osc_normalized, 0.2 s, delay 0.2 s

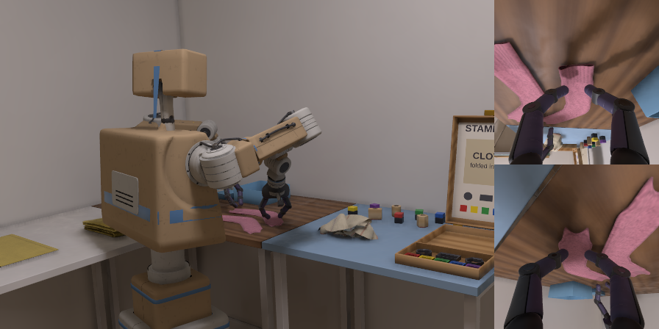R 448 67 36, 22 44 -87, -89 47 1, 25, tips 0 -21 146, 0 20 146. L 455 308 38, 16 -33 -93, 89 45 0, 24, tips 0 21 146, 0 -20 146. Base. Camera -652 -1417 521, 55 82 -16, 82 -56 -5

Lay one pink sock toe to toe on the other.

[0.002, 0.000, -0.062, 0.000, 0.000, 0.000, 0.60, 0.000, 0.000, 0.000, 0.000, 0.000, 0.000, 0.000, -0.007, -0.064, 0.000, 0.000, 0.000, 0.61, 0.000, 0.000, 0.000, 0.000, 0.000, 0.000, 0.000, 0.000, 0.000]
